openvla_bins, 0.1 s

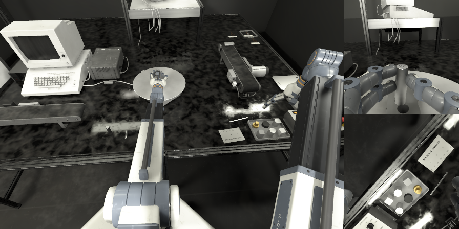R 471 -8 698, 0 65 76, -76 -49 42, 126, tips 0 -75 146, 12 74 147, -12 74 147. L -82 -258 1030, -1 -72 69, 100 4 6, 9, tips 0 13 144, 12 -13 146, -12 -13 146. Camera 1572, 0 -65 -76

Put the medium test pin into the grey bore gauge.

128 128 128 128 128 128 255 128 128 128 128 128 128 128 128 128 128 128 129 131 131 126 0 128 128 128 128 128 128 128 128 128
